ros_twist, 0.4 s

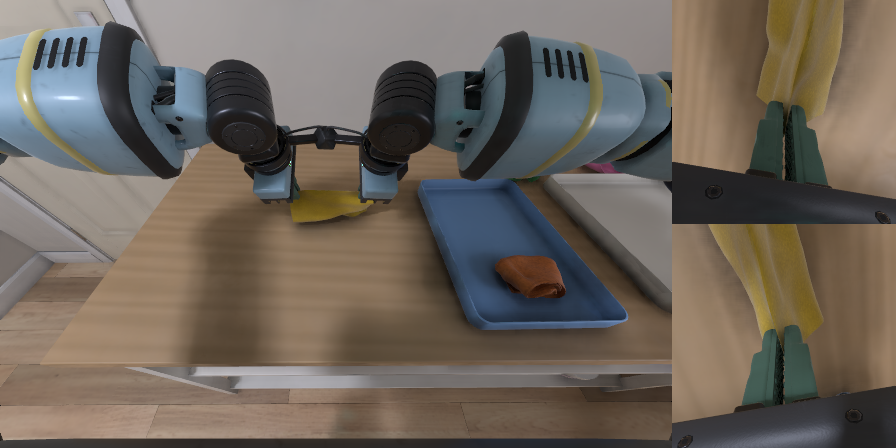R 583 -56 853, 42 8 -90, 91 0 42, 4. L 581 84 854, 42 -9 -90, -91 0 -42, 4. Base. Head 0 49. Camera 240 0 1145, 66 0 -75, 0 -100 0

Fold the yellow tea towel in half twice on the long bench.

right_twist: {linear: {x: -0.066, y: 0.000, z: -0.047}, angular: {x: 0.00, y: 0.00, z: 0.00}}
right_gripper: {position: 0.000}
left_twist: {linear: {x: -0.067, y: -0.003, z: -0.048}, angular: {x: 0.00, y: 0.00, z: 0.00}}
left_gripper: {position: 0.000}
cmd_vel: {linear: {x: 0.000, y: 0.000}, angular: {z: 0.000}}
head: {pan: 0.00, tilt: 0.00}
